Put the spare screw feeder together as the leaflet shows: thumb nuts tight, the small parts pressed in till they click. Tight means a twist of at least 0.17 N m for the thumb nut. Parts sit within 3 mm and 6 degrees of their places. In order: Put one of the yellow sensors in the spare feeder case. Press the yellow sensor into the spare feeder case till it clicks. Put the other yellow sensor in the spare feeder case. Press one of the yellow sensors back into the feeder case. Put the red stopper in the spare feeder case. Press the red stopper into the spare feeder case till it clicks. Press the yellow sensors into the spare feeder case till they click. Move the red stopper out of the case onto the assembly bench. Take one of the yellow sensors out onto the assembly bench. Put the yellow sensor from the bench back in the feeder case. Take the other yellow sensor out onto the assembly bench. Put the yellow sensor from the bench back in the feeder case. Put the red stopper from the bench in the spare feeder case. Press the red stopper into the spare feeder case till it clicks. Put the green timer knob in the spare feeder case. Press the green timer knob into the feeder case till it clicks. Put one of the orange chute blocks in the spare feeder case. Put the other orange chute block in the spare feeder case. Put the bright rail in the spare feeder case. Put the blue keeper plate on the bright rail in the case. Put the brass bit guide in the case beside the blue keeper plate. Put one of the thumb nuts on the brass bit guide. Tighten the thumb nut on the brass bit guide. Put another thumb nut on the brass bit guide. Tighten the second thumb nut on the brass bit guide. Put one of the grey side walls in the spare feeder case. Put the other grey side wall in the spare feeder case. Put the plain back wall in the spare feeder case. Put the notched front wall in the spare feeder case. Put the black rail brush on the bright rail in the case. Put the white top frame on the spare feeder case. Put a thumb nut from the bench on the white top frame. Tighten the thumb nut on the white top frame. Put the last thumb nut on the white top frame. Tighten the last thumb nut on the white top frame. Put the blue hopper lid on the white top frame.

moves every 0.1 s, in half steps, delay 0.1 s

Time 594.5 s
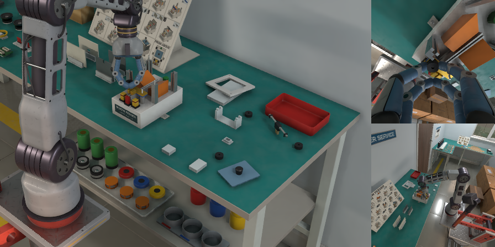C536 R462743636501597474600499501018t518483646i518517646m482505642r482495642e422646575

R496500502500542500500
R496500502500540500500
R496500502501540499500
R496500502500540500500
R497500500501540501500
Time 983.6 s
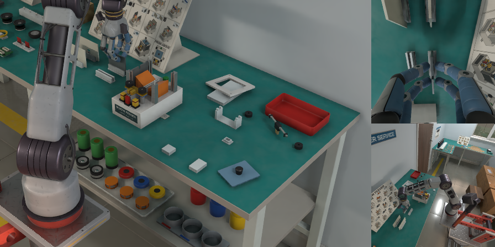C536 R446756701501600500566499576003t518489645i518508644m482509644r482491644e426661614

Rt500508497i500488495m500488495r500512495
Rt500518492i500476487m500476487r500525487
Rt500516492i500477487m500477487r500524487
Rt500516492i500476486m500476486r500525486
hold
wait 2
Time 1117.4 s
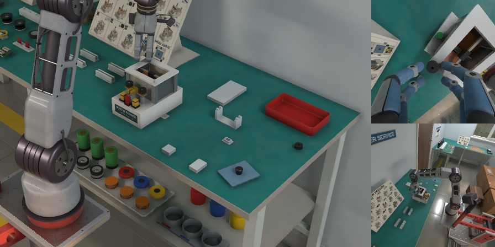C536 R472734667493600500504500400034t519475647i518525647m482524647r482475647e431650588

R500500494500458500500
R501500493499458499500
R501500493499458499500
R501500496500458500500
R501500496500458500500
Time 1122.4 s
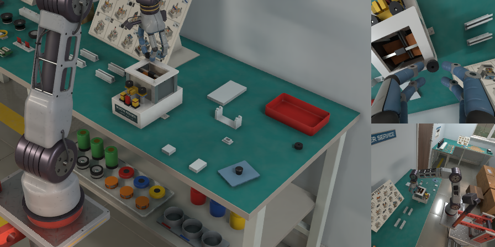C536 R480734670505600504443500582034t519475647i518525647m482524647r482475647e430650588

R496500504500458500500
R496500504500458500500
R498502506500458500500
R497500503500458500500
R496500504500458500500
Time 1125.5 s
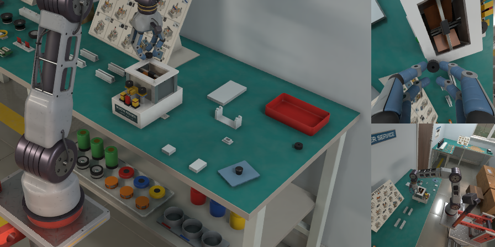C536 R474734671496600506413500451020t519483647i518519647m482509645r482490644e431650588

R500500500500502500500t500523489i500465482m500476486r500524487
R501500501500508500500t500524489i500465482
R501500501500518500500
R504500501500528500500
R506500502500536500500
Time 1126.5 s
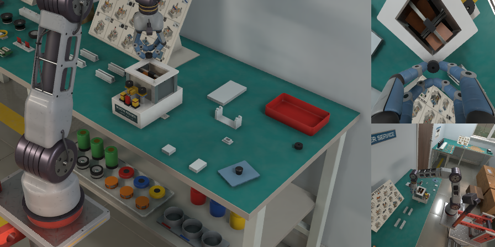C536 R476734672499600507400500496018t518483647i518518647m482505643r482494642e431650588

R506500500500542500500
R506500500500544500500i500466482m500480488
R506500500500544500500r500519489
R506500500500542500500
R506500500500542500500
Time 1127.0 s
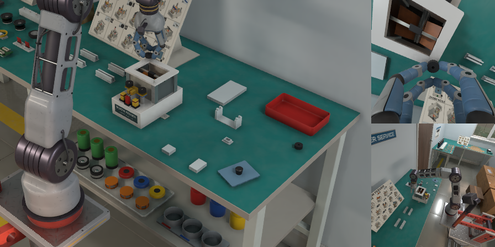C536 R478734672502600507405499532018t518484646i518518647m482505643r482495642e431650588

R506500500500542500500
R505500497500544500500
R505500497500544500500
R504500498500542500500
R504500498500542500500
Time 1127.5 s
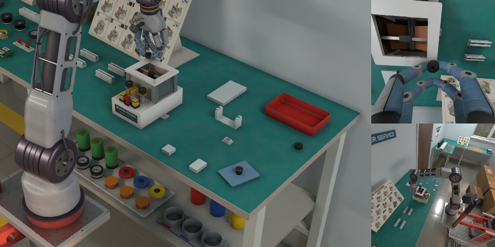C536 R479734671504600505423499564018t518483646i518517647m482505643r482495642e431650588

R503500497500542500500
R504500496500542500500
R504500496500542500500
R504500496500544500500
R503500497500544500500
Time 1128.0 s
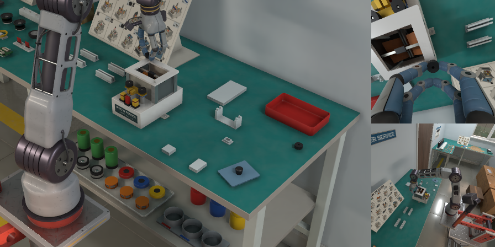C536 R480734670506600504452499588018t518483647i518517647m482505643r482495642e431650587

R501500496500542500500
R501500496500542500500
R502500494500542500500
R502500494500544500500
R502500494500544500500
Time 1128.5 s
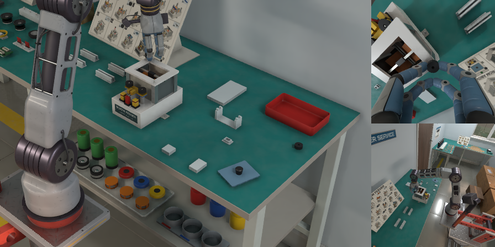C536 R480734668506600501487499599018t518483647i518517647m482505643r482495642e430650587

R501500496500542500500
R501500496500542500500i499467483
R500500494500542500500
R500500494500544500500
R500500494500544500500
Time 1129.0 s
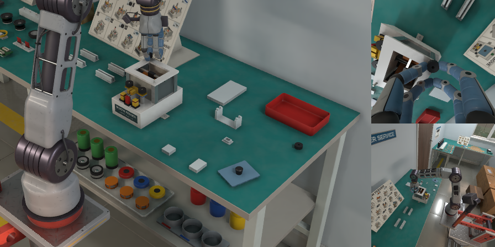C536 R480734666507600499523499597018t518483647i518517647m482505643r482495642e430650587

R500500494500542500500
R500500494500542500500
R498500496500542500500
R498500496500544500500
R498500496500544500500i499467483
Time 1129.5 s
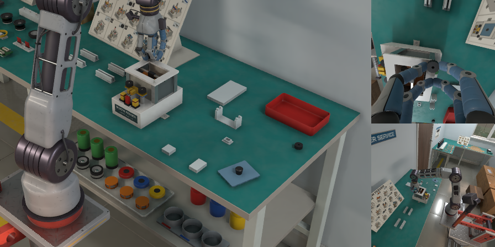C536 R480734665506600497557500582018t518483647i518517647m482505643r482495642e430650587

R498500496500544500500i499467483
R498500496500542500500i499467483
R497500497500542500500i499467483
R497500497500542500500i498467483
R496500496500544500500i498467483
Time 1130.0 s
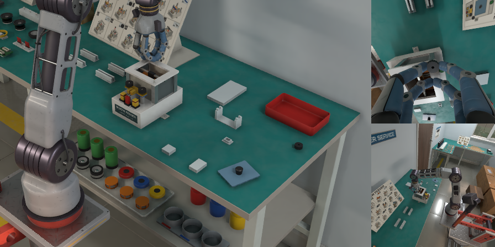C536 R479734664504600495583500556018t518483647i518517647m482505643r482495642e430650587

R494500498500544500500i498467483
R494500498500542500500i498467483
R494500498500542500500i498467483
R494500498500544500500i498467483
R494500498500544500500i498467483
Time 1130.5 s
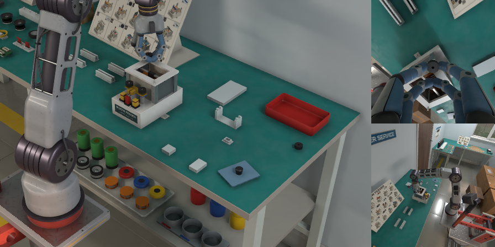C536 R477734663502600494598500522018t518483647i518517647m482505643r482495642e430650587

R496500499500542500500i498467483
R496500499500542500500i498467483
R494500500500542500500i498467483
R494500500500542500500i498467483
R494500500500542500500i498467483
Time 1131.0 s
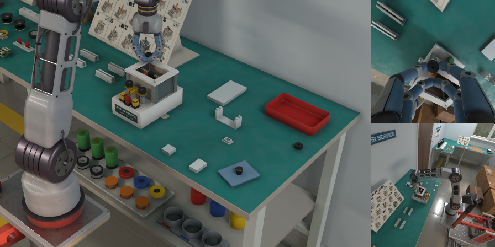C536 R476734663499600494599500485018t518483647i518517647m482505643r482495642e430650587

R494500500500544500500i498467483
R494500500500544500500i498467483
R496500502500542500500i498467483
R496500502500542500500i498467483
R496500502500542500500i498467483
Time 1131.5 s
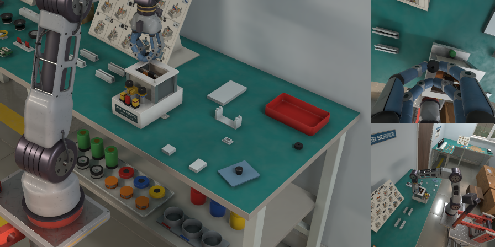C536 R474734664497600494587500451018t518483647i518517647m482505643r482495642e430650588

R496500502500544500500i498467483
R495500503499544501500i497467483
R496500504499542501500i497468483
R497500503500542500500i497467483
R497500503500542500500i497467483
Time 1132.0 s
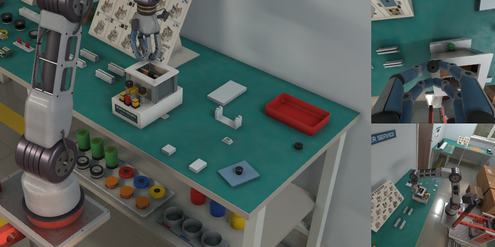C536 R473734665495600495563500422018t518483647i518517647m482505643r482495642e431650588

R497500503500544500500t501524488i497468484
R499500504500544500500i497468483
R499500504500544500500i497468483
R499500504500542500500i497467483
R499500504500542500500i497467483r500520489
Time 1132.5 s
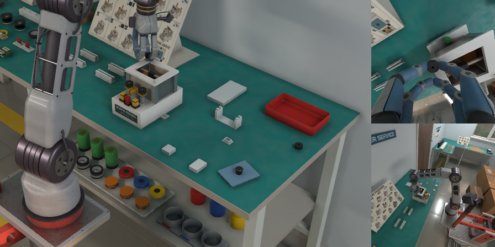C536 R472734666493600498531500405018t519483647i518517647m482505643r482495642e431650588

R499500504500542500500i497467483
R502500504500544500500i497467483
R502500504500542500500i497467483
R502500504500542500500i497467483
R502500504500536500500i497467484
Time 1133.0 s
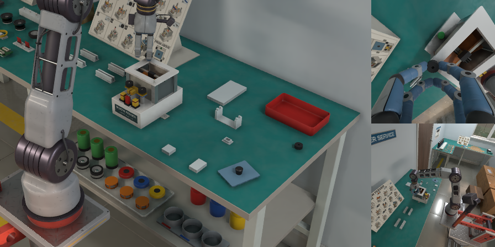C536 R472734668493600500495500400018t519483647i518517647m482505643r482495642e431650588

R500500503500526500500i497467484
R501500501500514500500i497467484
Ri497467484
Ri497468484r500519489
Ri497468484
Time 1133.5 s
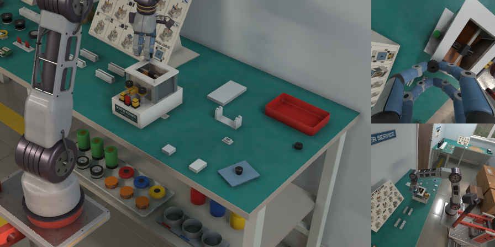C536 R472734668493600501482500402021t519481647i518518648m482506643r482493643e431650588

Ri497468484
Rt500518492i498475489m500485492r500515492
Rt500506498i499491498m500495498r500505498
Rt500499500i500500501m500501500r500499500
Ri500501500
hold
Rt500500499i500501500m500500499r500499500
Rt500498500i500503500m500502500r500498500
Rt500494499i500507499m500510501r500490501
Rt500492499i500509499m500515502r500486502
Rt500495500m500514503r500487503
Rt500500501i500502500m500509502r500491502
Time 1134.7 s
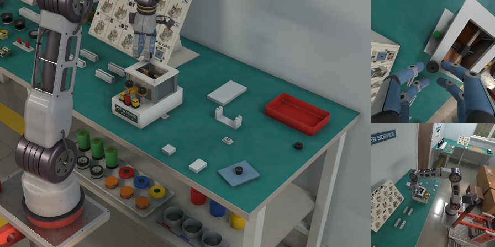C536 R472734668493600501482500402037t519473646i518527646m482520645r482480645e431650588

Ri500499500m500505501
Rm500503501r500497501
hold
Ri500499500
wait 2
R500500500500494500500
R499500499500488500500
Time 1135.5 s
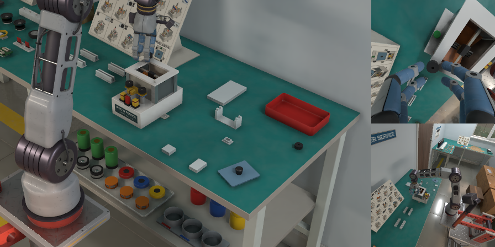C536 R472734668493600501484500401034t519475647i518525646m482525647r482475647e431650588

R500500497500476500500
R498500496500468500500
R500500494500460500500
R500500494500458500500
R501500493500458500500
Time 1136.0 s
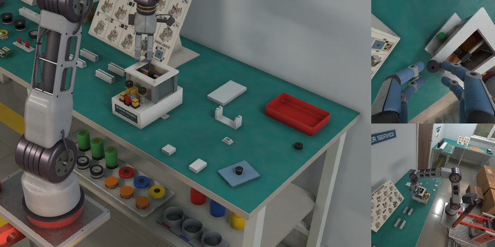C536 R472734667493600499512500401034t519475647i518525646m482525647r482475647e431650588

R502500494500458500500
R502500494500458500500
R504502496500458500500
R502500494500458500500
R502500494500456500500
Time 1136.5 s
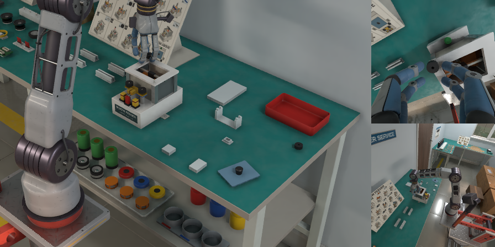C536 R473734666494600497546500411034t519475647i518525646m482525647r482475647e431650588

R502500494500456500500
R502500494500458500500
R504500496500458500500
R504500496500458500500
R505502497500458500500
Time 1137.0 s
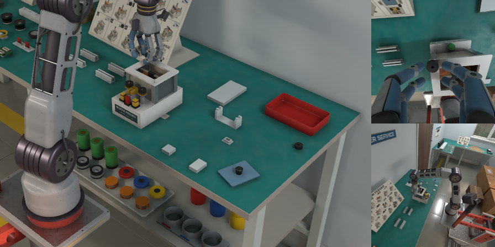C536 R474734664495600495576500434034t519475647i518525646m482525647r482475647e431650588

R504500496500458500500
R505500497500458500500
R505500497500458500500
R507500498500458500500
R507500498500458500500
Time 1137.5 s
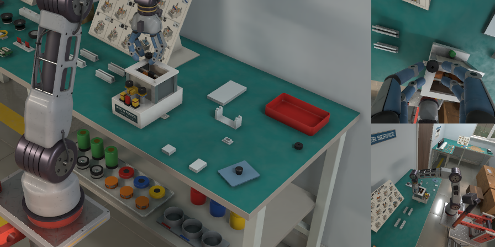C536 R475734663498600493594500466034t519475647i518525646m482525647r482475647e431650588

R506500500500458500500
R504500498500458500500
R504500498500456500500
R506500500500456500500
R506500502500458500500
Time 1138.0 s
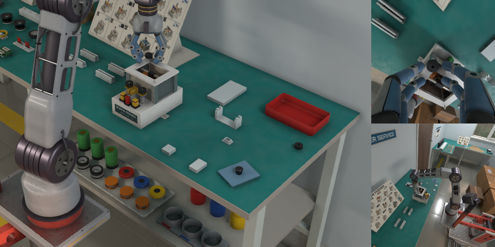C536 R476734663500600493600500503034t519475647i518525646m482525647r482475647e430650588

R506500502501458499500
R506500502501458499500
R506500502500458500500
R506500502500458500500
R506500502500458500500
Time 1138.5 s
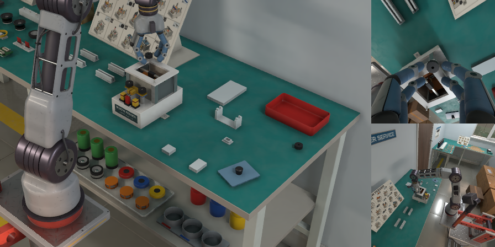C536 R478734664503600494592500538034t519475647i518525646m482525647r482475647e430650588

R506500502500458500500
R506500505500458500500
R504500504500458500500
R503500503500458500500
R503500503500456500500
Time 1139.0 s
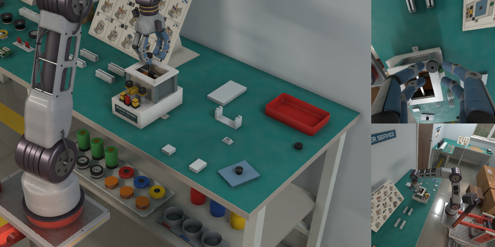C536 R479734665505600495572500569034t519475647i518525646m482525647r482475647e430650588

R504500504500456500500
R504500504500458500500
R504500504500458500500
R503500505500458500500
R503500505500458500500
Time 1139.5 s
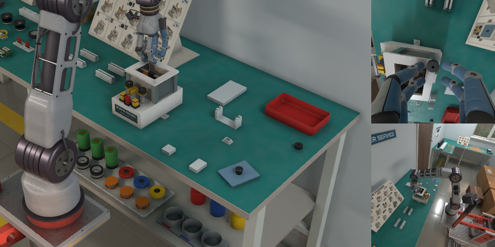C536 R480734666506600497542500591034t519475647i518525646m482525647r482475647e430650587

R502500507500458500500
R502500507500458500500
R501500508500458500500
R500500506500458500500
R500500506500458500500
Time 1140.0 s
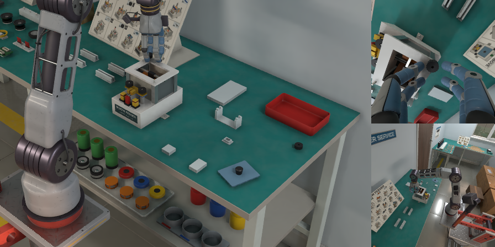C536 R481734667507600500506500600034t519475647i518525646m482525647r482475647e430650588

R500500506500458500500
R499500507500458500500
R499500504500456500500
R498500506500456500500
R498500506500458500500
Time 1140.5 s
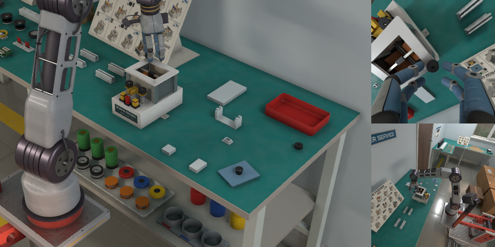C536 R480734669506600502469500595034t519475647i518525646m482525647r482475647e430650588

R498500506500458500500
R499500504500458500500
R498500506500458500500
R495500506500458500500
R495500506500458500500
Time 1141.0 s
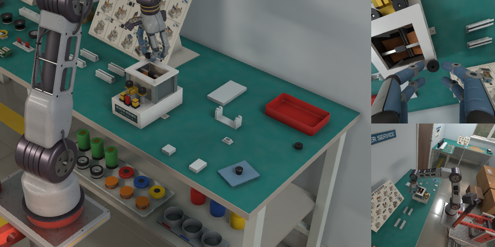C536 R480734670505600504437500578034t519475647i518525646m482525647r482475647e431650588

R495500503500458500500
R496500504500458500500
R495500503500458500500
R496502502500458500500
R494500500500456500500
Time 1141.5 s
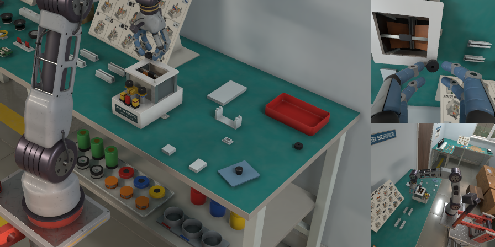C536 R478734671503600506413500550034t519475647i518525646m482525647r482475647e430650588

R496500502500456500500
R495500503501458501500
R494502500500458500500
R494500500500458500500
R494500500500458500500t500499499
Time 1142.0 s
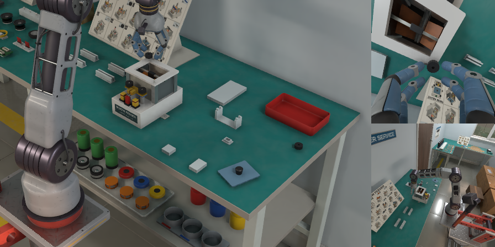C536 R477734672501600507401500515034t519476647i518525646m482525647r482475647e430650587

R494500500500458500500
R494502500500458500500
R494502500500458500500
R494500500500458500500
R494500498500458500500t500500501
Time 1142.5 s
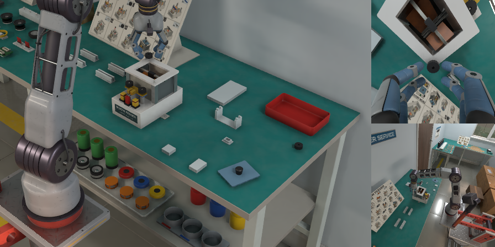C536 R475734672498600507402500478035t519475646i518525646m482525647r482475647e431650588

R494500498500458500500
R496500496500462500500
R497500497500470500500
R498500496499480501500
R501500496i500498500
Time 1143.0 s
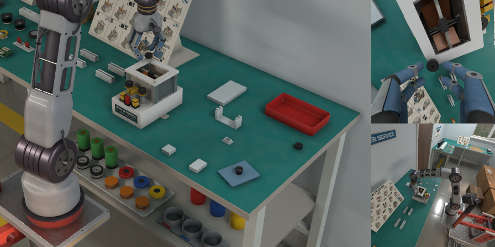C536 R474734672496600506412500452036t519475647i518526647m482525647r482475647e430650588

R504500496499496499500
R504500496
Ri500497500
Ri500496499
Rt500504500i500495500m500496500r500504500
Rt500508500i500492500m500493500r500507500
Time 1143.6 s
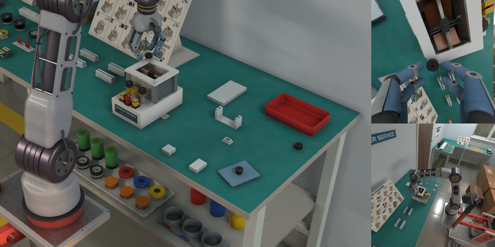C536 R474734672496600506413500451035t519475647i518527647m482524647r482476647e431650588

Rt500511500i500489500m500490500r500510500
Rt500506500i500486499m500495500r500505500
Rt500501499i500490498m500494500r500505500
Ri500488498m500495500r500505500
Ri500487497
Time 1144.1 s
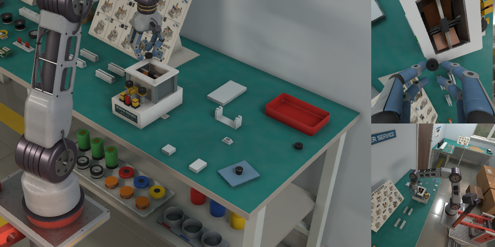C536 R473734672496600506413499451029t519480647i518525649m482514647r482485647e431650588

hold
Ri500490497
Rt500508497i500484494m500491496r500508496
Rt500515494i500472489m500481491r500519491
Rt500523490i500461481m500472484r500528484
Rt500523489i500460479m500475485r500525485
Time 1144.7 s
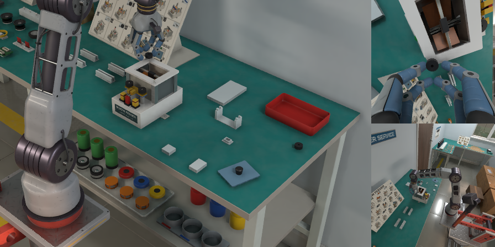C536 R473734672496600506413499451026t519482646i518524649m482505644r482494644e431650588

Rt500523490i500461480
Ri500465481
hold
R506500490499502499500
R509500490499508499500
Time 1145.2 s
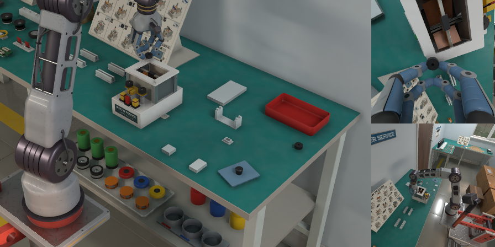C536 R473734673495600507413499451018t518484646i518518647m482505644r482495644e431650588

R509500490497518497500
R511500491497530497500
R512500492497538497500
R509498492496540499500
R509498492497540500500
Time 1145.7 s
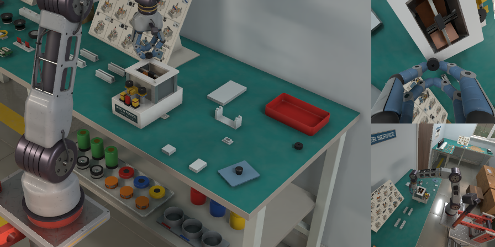C536 R475734673497600508404500470017t518484646i518517647m482505644r482495644e431650588

R508498494499542499500
R509498492499542499500
R508498491499542499500
R508498491497542500500
R507498493497542500500
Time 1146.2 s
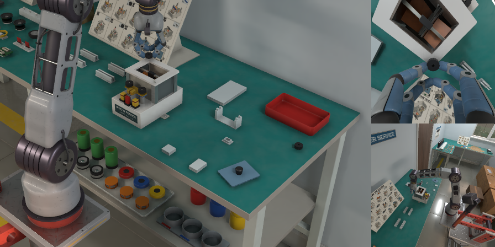C536 R477734673500600508400500504017t518484646i518517647m482505644r482495644e431650588

R507498493497542500500
R505498491500542500500
R505498491500542500500
R504500490499542501500
R504500490497538500500
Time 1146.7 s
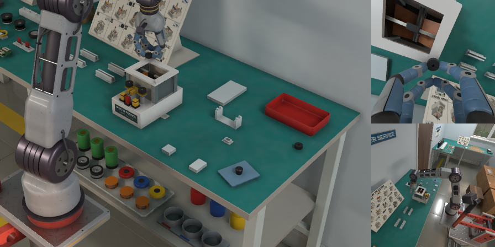C536 R478734673503600508407500538017t518484646i518517647m482505644r482495644e431650588

R501500490497528500500
R498500490499518501500
hold
hold
hold
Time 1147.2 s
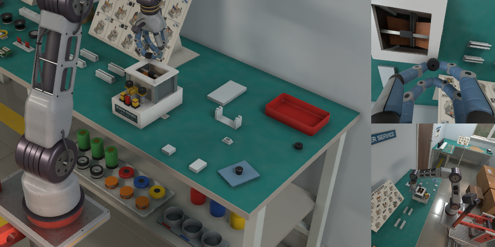C536 R479734672504600507415499553017t518484646i518517647m482505644r482495644e431650588

hold
R495500493
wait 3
Rt501512495i499481492m500486493r500514493
Rt500501500i500498500m500498500r500502500
Rt500499500i500501500m500501500r500499500
hold
Rt500500499i500500499m500500499r500500499
Rt500500499i500500499m500500499r500500499
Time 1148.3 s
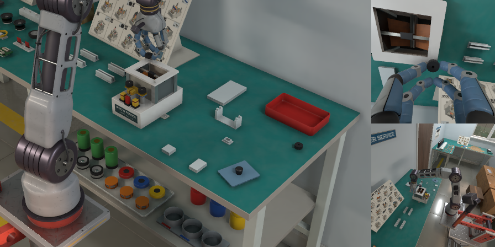C536 R479734671503600506415499553023t517481646i518520647m482507644r482493644e430650587

Rt500497500i500503500m500503500r500497500
Rt501492500i500507499m500513501r500487501
Rt501490500m500516502r500485502
Rt502490500i500503500r500487502
Rt501496500m500508501
Rt500502500m500504501r500496501
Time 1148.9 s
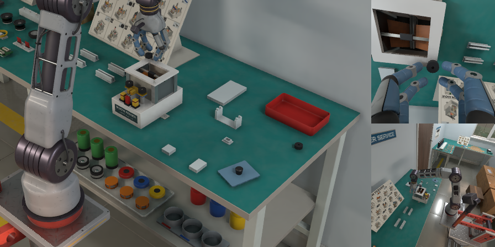C536 R478734671503600506415499553040t519470646i518526647m482522646r482478646e430650587

Rt500504501
Rt500504501
hold
Rt500502500
Rt500502500
Rt500502499
hold
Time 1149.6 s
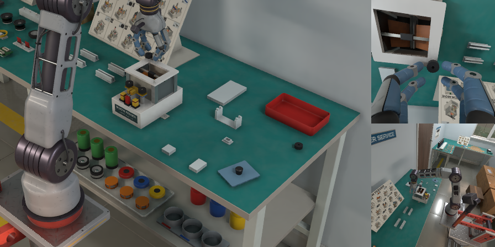C536 R478734671503600506415499553034t519475647i518525647m482525647r482476647e430650587

hold
Rt499500500
Rt500501500i500498500m500499500r500501500
Rt500504500i500495500m500495500r500505500
Rt500507500i500491500m500492500r500508500
Rt500510501i500489500m500489500r500511500
Rt500506501i500494500m500495500r500505500
Rt500499500i500500499m500495500r500505500
